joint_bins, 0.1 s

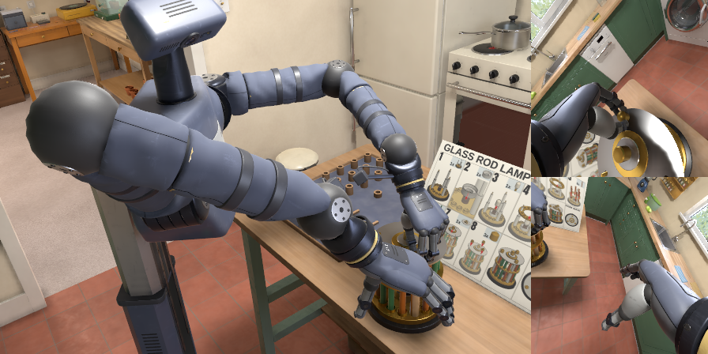R joints 7 135 -21 133 88 -22 48, 413 -372 340, 0 0 -100, 100 0 0, 96, tips 15 -12 123, 21 106 124, 4 106 125, -13 107 122, -28 104 102. L joints 89 17 -102 92 -97 41 -170, 512 -85 205, 0 0 -100, -36 93 0, 13, tips 14 -30 124, 24 -58 125, 6 -58 126, -10 -43 56, -22 -42 51. Torso joints 778. Base. Camera 287 -917 892, -8 87 -49, 99 3 -11

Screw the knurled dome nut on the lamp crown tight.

128 128 128 128 128 128 128 255 128 128 128 128 128 128 128 128 128 128 128 128 128 128 128 128 128 128 128 128 128 128 0 129 137 131 129 124 129 128 123 130 128 128 128 128 128 128 128 128 128 128
